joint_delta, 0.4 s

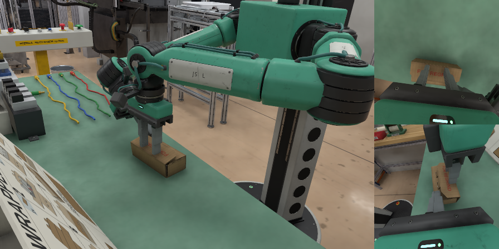R joints 69 3 -70 68 109 -67 119, 589 208 54, -32 75 -58, 92 40 0, 0. L joints 90 50 -89 98 90 -90 71, 608 285 59, 0 0 -100, 40 -92 0, 38. Torso joints 568. Camera 759 894 416, -34 -84 -43, -93 35 5

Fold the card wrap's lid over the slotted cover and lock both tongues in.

R499499495498496499501500 L496503499510496503508501
